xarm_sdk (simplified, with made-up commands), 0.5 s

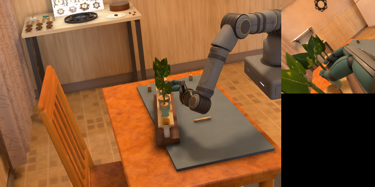R 552 45 168, 81 -58 -7, -58 -81 -1, 17, tips 13 25 104, 18 54 105, 3 54 105. Base. Camera 752 1483 845, -6 -90 -43, -99 12 -11
arm.set_servo_cartesian([551.7, 45.2, 168.1, -175.7, -85.7, -39.8])
arm.set_gripper_position(179)
arm.move_thumb(12.7, 24.7, 104.0)
arm.move_index(17.5, 54.4, 105.1)
arm.move_middle(3.3, 54.1, 105.0)
base.move(0.0, 0.0, 0.0)

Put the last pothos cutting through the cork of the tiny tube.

arm.set_servo_cartesian([508.3, 72.9, 169.3, -175.2, -85.7, -40.4])
arm.set_gripper_position(264)
arm.move_thumb(12.6, 20.8, 104.0)
arm.move_index(17.5, 58.6, 105.1)
arm.move_middle(3.3, 58.0, 105.0)
base.move(0.2, 0.1, 0.0)
